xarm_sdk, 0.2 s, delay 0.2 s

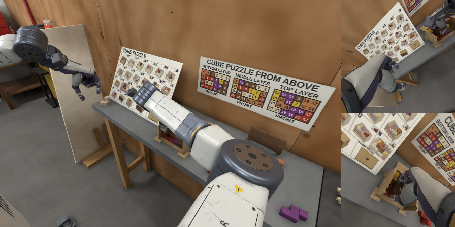R 593 119 72, 3 -2 -100, 100 3 3, 21, tips 15 22 124, 15 72 125, 7 44 65, -10 41 58, -22 41 53. L 429 368 203, 0 1 -100, -100 0 0, 29, tips 15 -16 124, 15 -78 125, 6 -44 74, -10 -40 66, -22 -39 60. Camera 198 -224 516, 62 53 -59, 65 -76 0
right.set_servo_cartesian([593.1, 118.8, 71.7, 178.5, 1.4, 91.6])
right.set_gripper_position(189)
right.move_thumb(14.9, 21.7, 124.3)
right.move_index(14.8, 72.3, 125.3)
right.move_middle(6.7, 43.8, 65.2)
right.move_ring(-10.3, 41.2, 58.1)
right.move_little(-21.7, 41.1, 52.6)
left.set_servo_cartesian([429.0, 368.5, 202.5, -179.8, 0.3, -89.9])
left.set_gripper_position(260)
left.move_thumb(15.2, -16.3, 124.5)
left.move_index(14.9, -77.7, 125.3)
left.move_middle(6.3, -43.7, 74.1)
left.move_ring(-10.2, -40.4, 65.7)
left.move_little(-21.6, -39.1, 59.7)

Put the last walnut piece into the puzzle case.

right.set_servo_cartesian([593.2, 118.8, 64.7, 178.4, 1.3, 91.5])
right.set_gripper_position(58)
right.move_thumb(15.9, 28.2, 123.5)
right.move_index(16.2, 65.8, 124.4)
right.move_middle(6.7, 43.8, 65.1)
right.move_ring(-10.6, 41.5, 58.0)
right.move_little(-20.8, 40.2, 53.1)
left.set_servo_cartesian([428.9, 368.7, 202.5, -179.8, 0.3, -89.9])
left.move_thumb(15.4, -16.9, 124.5)
left.move_index(14.9, -77.6, 125.3)
left.move_middle(6.3, -43.7, 74.2)
left.move_ring(-10.2, -40.3, 65.3)
left.move_little(-21.4, -39.3, 59.7)
